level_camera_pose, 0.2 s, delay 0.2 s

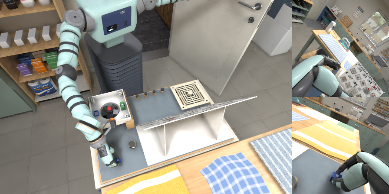R -122 736 218, 37 93 7, 19 -1 -98, 2, tips 13 29 104, 15 50 105, 5 37 58. L 377 352 897, -60 10 -80, -76 -40 52, 81, tips 13 10 103, 18 -89 104, 3 -89 105. Base. Camera 1630, 0 80 60, 100 1 0
R469684305537593507519499402002t500500500i500500500m500500500 L594588474440510420424460552081t500500500i500500500m500500500 B500500500

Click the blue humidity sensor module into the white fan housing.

R469683305538592505516499401000t502515494i502485494m500500496
